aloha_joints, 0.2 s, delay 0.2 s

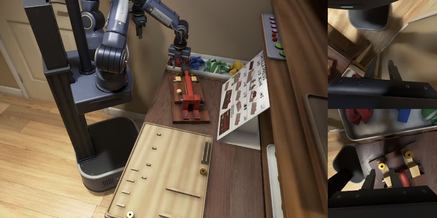R joints -62 70 -72 106 56 57 101, 441 -107 864, 0 0 -100, 75 -66 0, 36. L joints -37 11 -27 130 -21 46 26, 316 179 937, 0 0 -100, 0 100 0, 30. Torso joints 502. Base. Camera -89 -1067 1601, 31 65 -70, 92 -40 3
[-0.653, 0.197, -0.465, 2.267, -0.364, 0.798, 0.460, 0.27, -1.074, 1.225, -1.263, 1.849, 0.979, 0.995, 1.769, 0.32, 0.502, 0.000, 0.000, 0.000]

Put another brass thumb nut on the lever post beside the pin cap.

[-0.653, 0.198, -0.465, 2.266, -0.363, 0.798, 0.460, 0.27, -1.019, 1.045, -1.335, 1.945, 0.833, 0.960, 1.456, 0.32, 0.502, 0.000, 0.000, 0.000]
